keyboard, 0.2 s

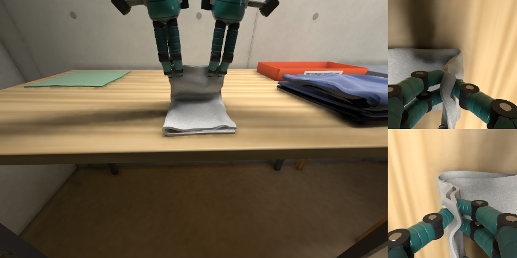R 49 58 355, -9 97 24, 0 24 -97, 0, tips 0 -7 145, 12 9 146, -12 9 147. L -43 56 352, 8 97 24, -5 -23 97, 1, tips 0 5 146, 12 -15 146, -12 -11 147. Base. Head 0 32. Camera 154, 0 53 85, 100 0 0

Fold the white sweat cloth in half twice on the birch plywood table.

L> x1 B -27 -1 0.1
